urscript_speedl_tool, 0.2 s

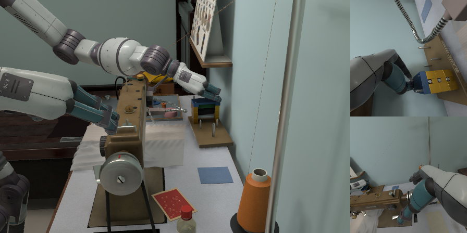R -186 240 536, 14 71 69, 98 0 -20, 119, tips 21 -14 152, 30 130 154, 6 130 155. L 137 428 1106, 74 57 35, -49 11 86, 6, tips 21 -35 153, 24 -69 155, 9 -54 86. Base. Camera 547, -1 41 91, 100 2 0

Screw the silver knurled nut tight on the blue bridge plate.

speedl(in_tool([0.000, 0.000, 0.000, 0.00, 0.00, 0.00]), a=5) # right
rq_move(0) # right
set_thumb([0.000, 0.000, 0.000]) # right
set_index([0.000, 0.000, 0.000]) # right
set_middle([0.000, 0.000, 0.000]) # right
speedl(in_tool([0.000, 0.000, 0.000, 0.00, 0.00, 0.00]), a=5) # left
rq_move(255) # left
set_thumb([0.000, 0.000, 0.000]) # left
set_index([0.000, 0.000, 0.000]) # left
set_middle([0.000, 0.000, -0.006]) # left
set_base([0.000, 0.000, 0.00])
